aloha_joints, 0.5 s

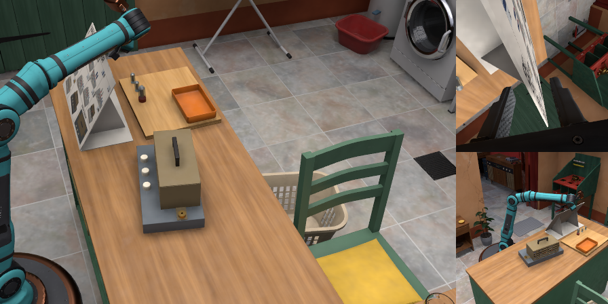R joints -15 9 78 44 96 -46, 668 319 270, -24 65 -72, -83 25 50, 43. Base. Camera -6 -1228 1312, 47 57 -67, 80 -60 5
[-0.256, 0.149, 1.370, 0.769, 1.668, -0.804, 0.39, 0.000, 0.000, 0.000]

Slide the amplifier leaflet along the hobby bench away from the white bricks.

[-0.300, 0.148, 1.422, 0.767, 1.609, -0.813, 0.37, 0.000, 0.000, 0.000]
